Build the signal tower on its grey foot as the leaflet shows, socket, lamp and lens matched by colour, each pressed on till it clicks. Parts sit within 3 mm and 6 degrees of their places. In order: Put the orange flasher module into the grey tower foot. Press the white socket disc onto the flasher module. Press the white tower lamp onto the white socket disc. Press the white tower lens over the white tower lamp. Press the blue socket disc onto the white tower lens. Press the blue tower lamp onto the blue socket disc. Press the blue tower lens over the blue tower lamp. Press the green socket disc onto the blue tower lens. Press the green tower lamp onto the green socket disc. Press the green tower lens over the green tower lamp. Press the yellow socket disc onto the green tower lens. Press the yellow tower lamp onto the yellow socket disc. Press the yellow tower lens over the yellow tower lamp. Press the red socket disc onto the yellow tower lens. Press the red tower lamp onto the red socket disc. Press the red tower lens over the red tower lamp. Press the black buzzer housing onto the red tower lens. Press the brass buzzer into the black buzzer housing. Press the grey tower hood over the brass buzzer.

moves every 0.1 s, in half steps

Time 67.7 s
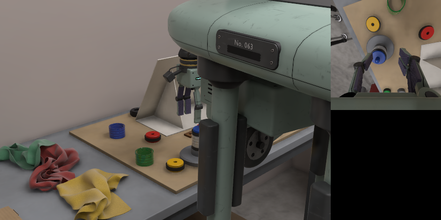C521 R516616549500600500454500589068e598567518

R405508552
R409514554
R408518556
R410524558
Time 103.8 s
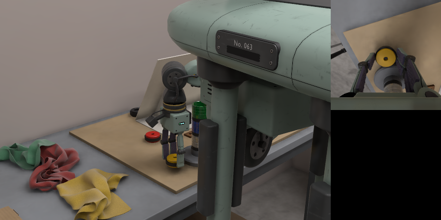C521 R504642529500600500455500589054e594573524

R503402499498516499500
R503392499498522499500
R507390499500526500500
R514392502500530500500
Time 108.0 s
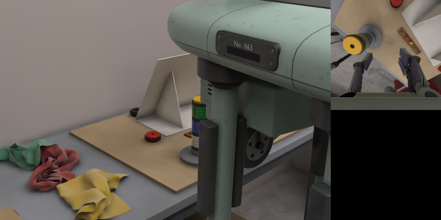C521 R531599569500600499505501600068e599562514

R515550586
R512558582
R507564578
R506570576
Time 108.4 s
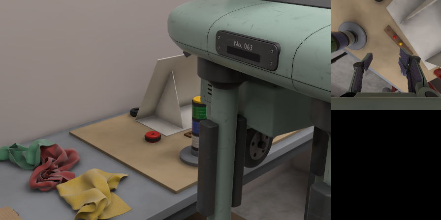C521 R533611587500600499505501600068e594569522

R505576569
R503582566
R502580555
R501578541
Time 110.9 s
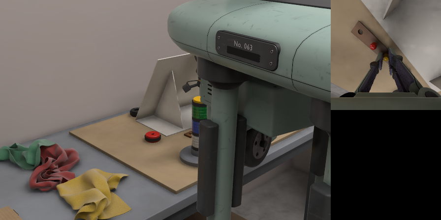C521 R533645602500600500505500600014e589586531

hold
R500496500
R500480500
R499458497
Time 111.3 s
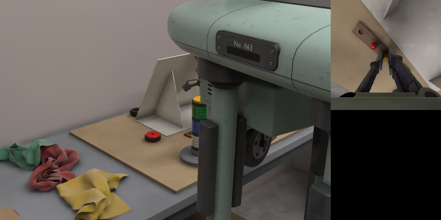C521 R533643602500600500505500600013e589585531

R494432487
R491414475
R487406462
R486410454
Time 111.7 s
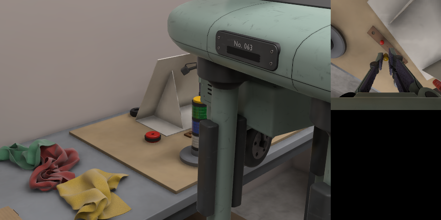C521 R532628598500600501505499600014e590576528

R484414444
R482418437
R483424430
R481430423
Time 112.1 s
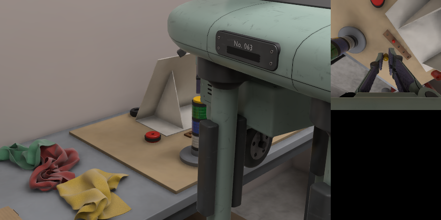C521 R528608583500600501505499600013e592567523

R484438418
R485446410
R486458406
R487468404
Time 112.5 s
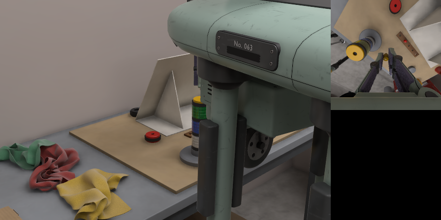C521 R525596564500600501505499600013e597560515

R491480406
R497494417
R499506444
R498512467
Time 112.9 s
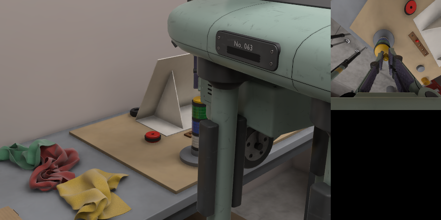C521 R524593547500600501505499600013e602558508

R499510487
hold
hold
hold
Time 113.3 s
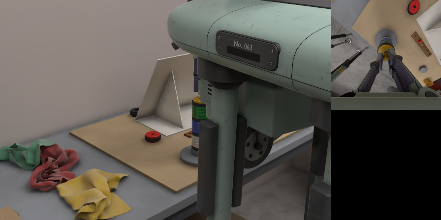C521 R524595545500600500505500600013e602558508

R500510500
R500520500
R500522500
R500520500
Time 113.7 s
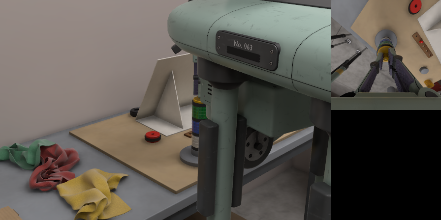C521 R524598545500600500505500600013e603560508

R500518500
R500520500
hold
hold
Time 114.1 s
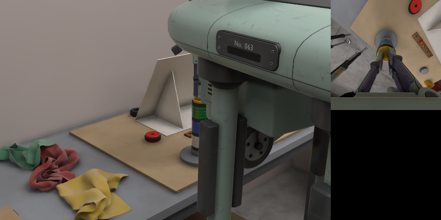C521 R524598545500600501505499600012e603560508

R502510501
R500502500
R500500500
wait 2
R500498500
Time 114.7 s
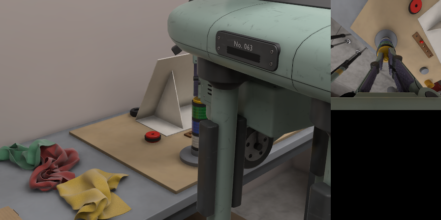C521 R524598545500600500505500600012e603560508

hold
R500496500
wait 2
R500498500500500500540
R500500500500500500540
R500500500500500500540
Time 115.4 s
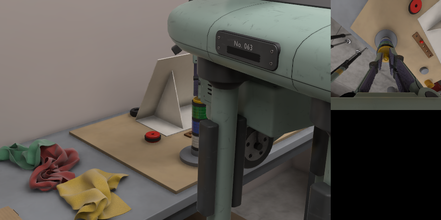C521 R524598545500600500505500600021e603560508

R502498501500500500540
R506492500500500500540
R515490500500500500537
R540508503
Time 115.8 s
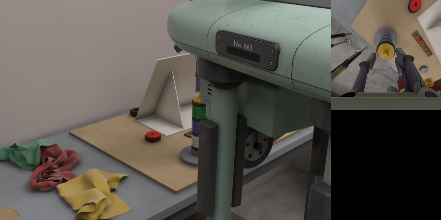C521 R525597545500600500505500600051e604560507

R562534506
R575554513e544528449
R575562517e538514442
R566566518e531524456
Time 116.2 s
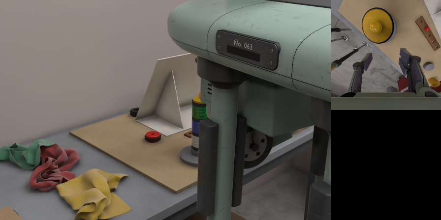C521 R541607548500600500505500600070e613566497

R550564520
R534550518
R519532512
R509516506
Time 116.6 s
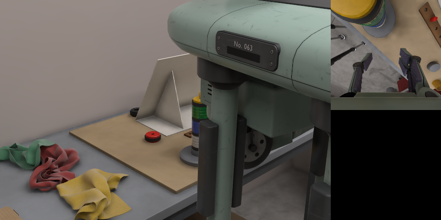C521 R548618552500600500505500600070e616572494

hold
hold
hold
B500499500
B502496500
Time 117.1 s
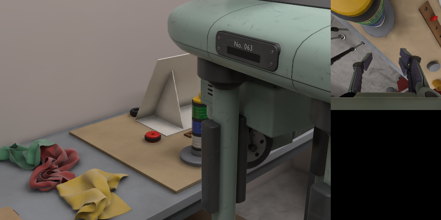C521 R549619552500600500505500600070e617573494

B503492500
B505487500
B507482500
B509478500
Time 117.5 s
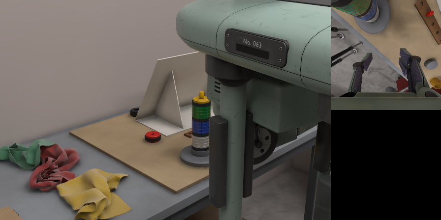C521 R552619556500600500505500600070e620573498

B510475500
B511471500
B512468500
B513465500
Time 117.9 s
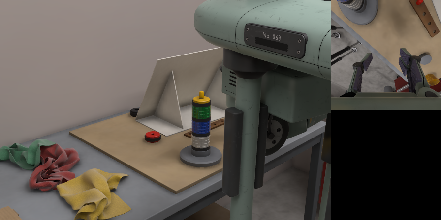C521 R562619568500600500505500600070e629573509

B514463500
B515461500
B516460500
B516458500
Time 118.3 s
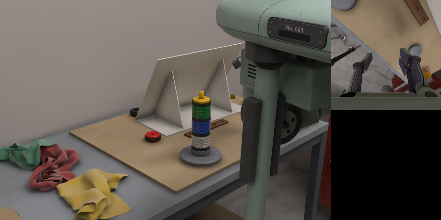C521 R574619583500600500505500600070e640573523

B517456500
B517456500
B516457500
B516458500
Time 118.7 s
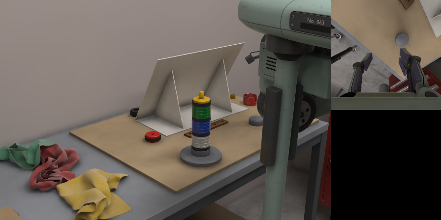C521 R587619599500600500505500600070e653573538

B516459500
B515461500
B514462500
B514464500
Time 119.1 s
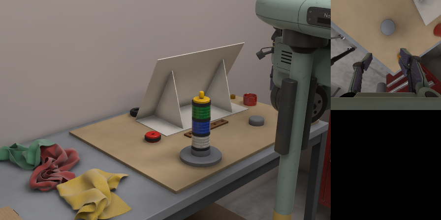C521 R597619611500600500505500600070e665573553

B513467500
B511471500
B510474500
B508478500
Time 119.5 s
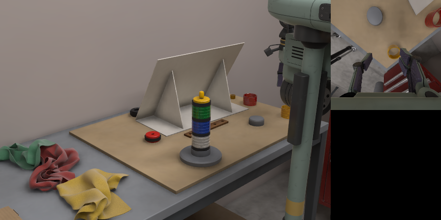C521 R608619623500600500505500600070e674573564

R500500500 B507482500
B505486500
B504490500
B502494500
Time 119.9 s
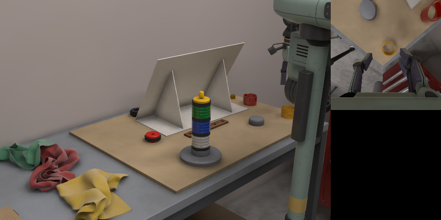C521 R611619628500600500505500600070e679573569

hold
hold
R501516503
R501536507
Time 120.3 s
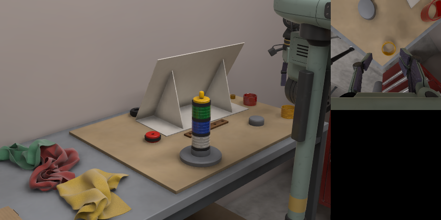C521 R612620628500600500505500600070e679573570

R506556511
R513566512
R511558509
R507540505
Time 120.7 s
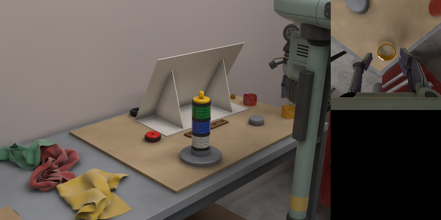C521 R614633630500600500505500600070e681580570

R504518501
hold
hold
R500500500
R500504500500500500494
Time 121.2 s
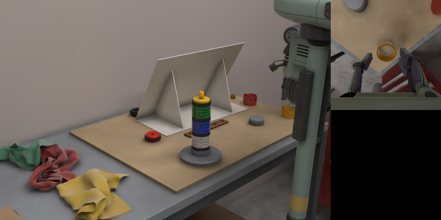C521 R614635630500600500505500600070e681581570

R499524502
R497544501
R498542499
R500524500
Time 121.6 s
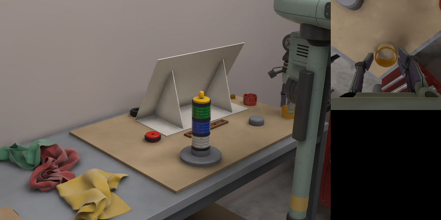C521 R614642631500600500505500600064e681584570

R500512500
hold
hold
hold
R500498500500500500481
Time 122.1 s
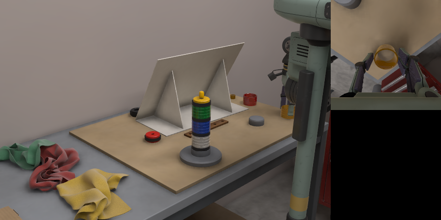C521 R614644631500600500505500600064e681585570

hold
R500500500
hold
hold
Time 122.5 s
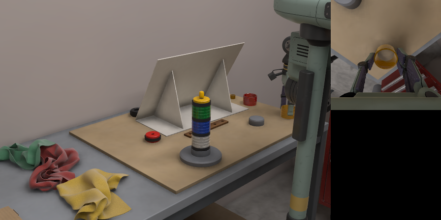C521 R614644631500600500505500600055e681585570

hold
R497492497
R491474490
R477456476500502500500
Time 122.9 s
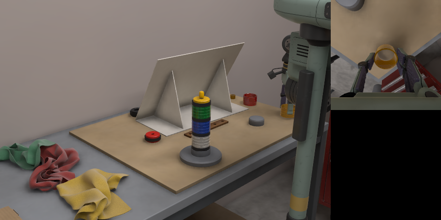C521 R613641630500600500505500600054e681584570

R457444457500504500500
R441440444500506500500
R436444440
R432444434497506501500
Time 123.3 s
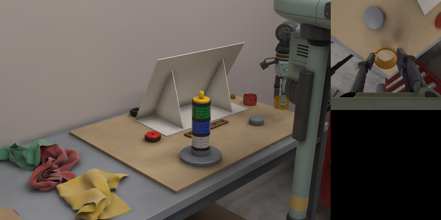C521 R602629618500600501508499600054e679575572

R432446434497506501500
R431448435497506501500
R429450435497506501500
R428450432499506502500
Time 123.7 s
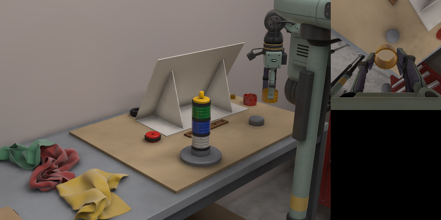C521 R587617604500600501513499599054e672564577

R429452435499506502500e456462540
R427454434497508501500e448472554
R427456434497506501500e438476561
R425454431497506501500e426474565
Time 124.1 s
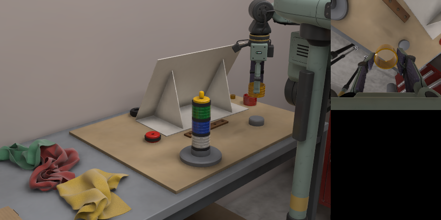C521 R573608591500600501518499598054e661556587

R426456433497508501500e415482571
R424458432499508502500e399492580
R422458432499506502500e386492575
R422460432497506501500e380482557
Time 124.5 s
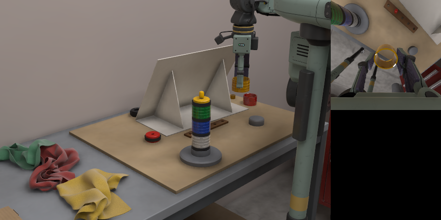C521 R555597574500600501523499597054e639552602

R426464433497506501500e374482544
R424466432499506502500e362492543
R421468434499506502500e355500534
R420472431e349504521
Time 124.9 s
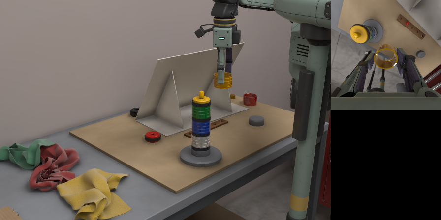C521 R539589559500600500528500596054e609549611

R422478432500504500500e360500504
R436496446499504502500e387506495
R454516460499504502500e421514498
R474530479
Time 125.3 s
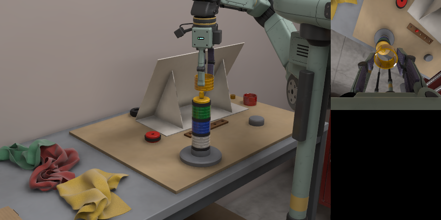C521 R525588546501600501531499595054e584550610

R490534494
R498526499
R502512501
hold
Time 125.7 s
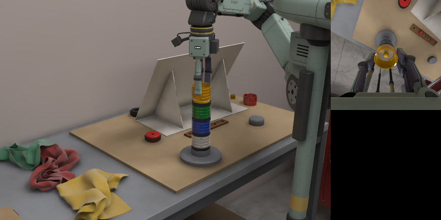C521 R524594545500600500531500595054e583552611

R500500500
hold
R500502500
R499508502
R499514502
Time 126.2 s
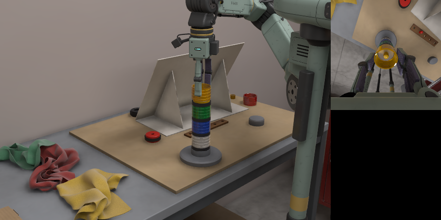C521 R524594545500600500531500595054e583552611

R500518500
R500518500
R500514500
R499516502
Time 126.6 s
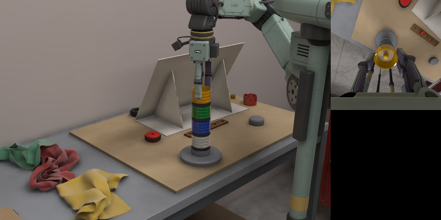C521 R524596545500600500531500595054e583553611

R499518502
R499512502
R500502500
R500496500
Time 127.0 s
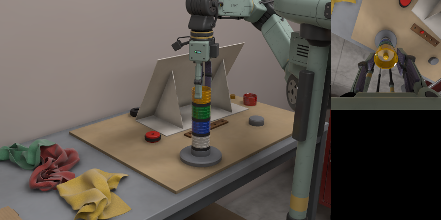C521 R524597545500600500531500595054e583553611

hold
hold
R500500500
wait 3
R500500500500500500516
hold
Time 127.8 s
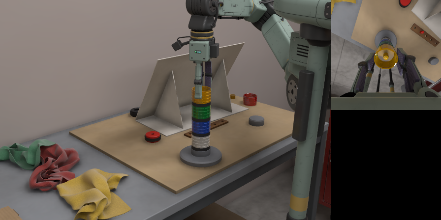C521 R524597545500600500531500595056e583553611

hold
hold
hold
hold
